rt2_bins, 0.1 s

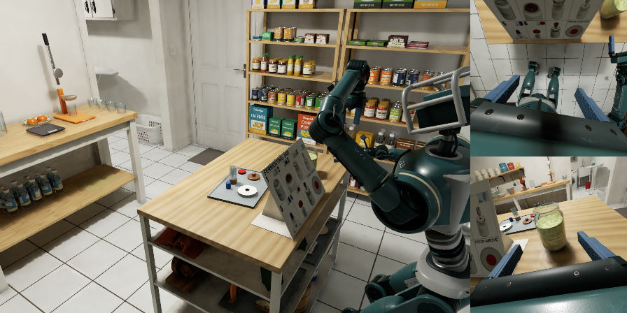R 541 -321 137, 89 39 -24, 40 -91 -1, 110. L 352 1 431, 0 0 -100, 0 -100 0, 110. Base. Camera -180 1121 840, 65 -63 -42, -70 -71 -1

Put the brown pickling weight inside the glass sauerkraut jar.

0 136 131 118 131 124 125 0 128 128 128 128 128 128 0 128 128 128
